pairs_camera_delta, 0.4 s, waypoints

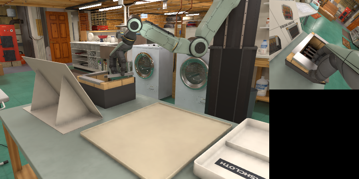R -81 -88 1038, 9 99 12, -70 -2 71, 27, tips 20 32 148, 30 78 150, 8 78 149, -13 52 68. Base. Camera 370, -2 -96 -28

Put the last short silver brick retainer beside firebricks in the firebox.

position x=+0 y=+9 z=+5 rotation rx=-1.2 ry=-0.2 rz=-0.5 grip=-15 thumb thumb_x=+3 thumb_y=+32 thumb_z=-11 index index_x=-2 index_y=-15 index_z=-5 middle middle_x=-1 middle_y=-16 middle_z=-7 ring ring_x=+0 ring_y=+0 ring_z=+0 | base forward=+0 left=+0 turn_left=+0.0
